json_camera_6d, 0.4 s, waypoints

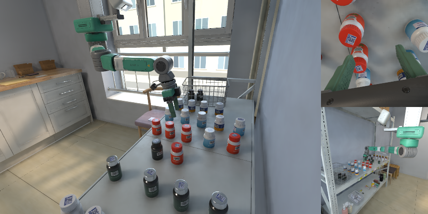R 71 20 773, 26 91 33, 29 -40 87, 70. Base. Camera 457, -6 -91 -40
{"arm": {"position": [0.071, 0.020, 0.773], "rotation": [-0.923, 0.126, 0.364, 0.288, -0.402, 0.869], "gripper": 0.070}, "base": [0.000, 0.000, 0.000]}

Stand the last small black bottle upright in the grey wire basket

{"arm": {"position": [0.070, 0.020, 0.772], "rotation": [-0.923, 0.126, 0.364, 0.288, -0.401, 0.869], "gripper": 0.070}, "base": [-0.001, -0.062, 0.000]}
